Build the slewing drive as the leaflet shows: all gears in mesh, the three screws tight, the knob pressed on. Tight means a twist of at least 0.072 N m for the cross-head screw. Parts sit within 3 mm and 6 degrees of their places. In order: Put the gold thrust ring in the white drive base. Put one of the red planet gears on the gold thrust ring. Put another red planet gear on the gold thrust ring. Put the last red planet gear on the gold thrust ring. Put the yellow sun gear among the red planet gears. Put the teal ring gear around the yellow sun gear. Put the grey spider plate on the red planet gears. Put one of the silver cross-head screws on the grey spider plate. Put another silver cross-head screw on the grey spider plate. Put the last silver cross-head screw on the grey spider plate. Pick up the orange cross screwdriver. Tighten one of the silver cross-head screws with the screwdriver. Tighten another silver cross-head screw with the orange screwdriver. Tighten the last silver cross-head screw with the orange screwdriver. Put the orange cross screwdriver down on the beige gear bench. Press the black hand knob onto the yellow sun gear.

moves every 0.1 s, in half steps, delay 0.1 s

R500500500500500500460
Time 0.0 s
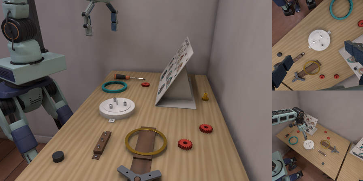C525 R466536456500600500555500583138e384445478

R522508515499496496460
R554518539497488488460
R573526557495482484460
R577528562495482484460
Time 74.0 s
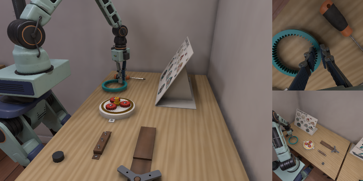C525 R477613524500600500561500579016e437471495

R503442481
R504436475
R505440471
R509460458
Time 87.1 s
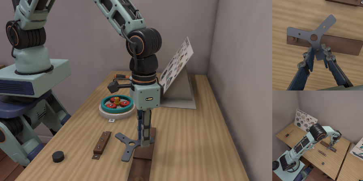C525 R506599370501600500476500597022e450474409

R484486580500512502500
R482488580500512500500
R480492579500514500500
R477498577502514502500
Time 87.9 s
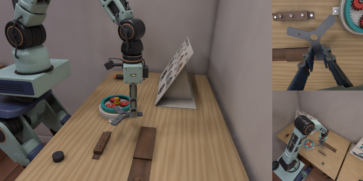C525 R497596406500600500496500600022e444461429

R478500579502514502500
R480498579500514502500
R478500579500514500500
R478500579500514500500
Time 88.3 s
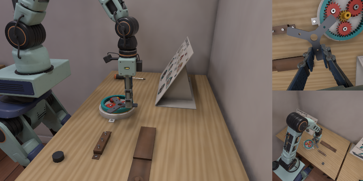C525 R493596423500600499507500600022e440457438

R478500579502514502500
R481500575502512502500
R485506552
R493510528500502500500
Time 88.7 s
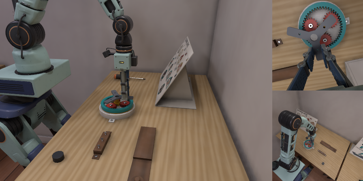C525 R488597440500600500517500599022e437455446

R497510517
R497510517e506504513
R497510517
R497510515
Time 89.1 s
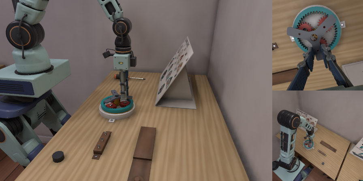C525 R487599444500600500517500599022e438455449

R497506509
hold
hold
hold
hold
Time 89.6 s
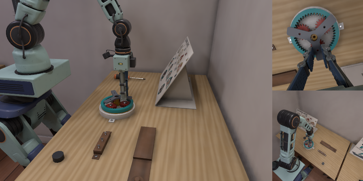C525 R487600445500600500517500599022e439456450

R502502500
hold
R500502502
R500502502
R500504500
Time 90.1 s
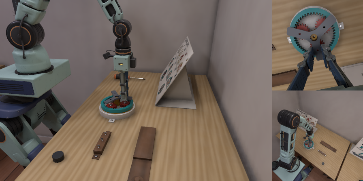C525 R487601446500600500517500599022e439456450

R500504500
hold
R500504500
R500504500
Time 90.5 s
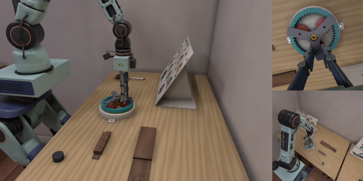C525 R487601446500600500517500599022e440456450

R500506500
R500506500
R500508500
R500508500
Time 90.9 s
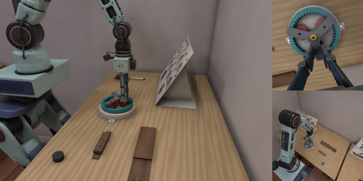C525 R487603446500600500517500599022e441457450

R500508500
R500506500
R500504500
hold
